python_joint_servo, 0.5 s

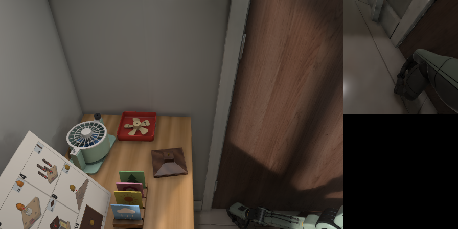R joints 43 7 42 -29 -15 39, 407 -311 10, 0 0 -100, 57 -82 0, 8, tips 22 37 128, 24 74 130, 8 54 78, -13 50 69. Torso joints 171. Base. Camera 735 410 1426, 3 -76 -65, -100 -4 0
arm.servo_j([0.743, 0.130, 0.742, -0.514, -0.270, 0.680])
arm.gripper.move(0.008)
arm.move_thumb(0.022, 0.037, 0.128)
arm.move_index(0.024, 0.074, 0.130)
arm.move_middle(0.008, 0.054, 0.078)
arm.move_ring(-0.013, 0.050, 0.069)
torso.move(0.171)
base.move(0.000, 0.000, 0.000)

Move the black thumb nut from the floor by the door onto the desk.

arm.servo_j([0.742, 0.106, 0.797, -0.466, -0.298, 0.631])
arm.gripper.move(0.000)
arm.move_thumb(0.022, 0.039, 0.127)
arm.move_index(0.024, 0.072, 0.129)
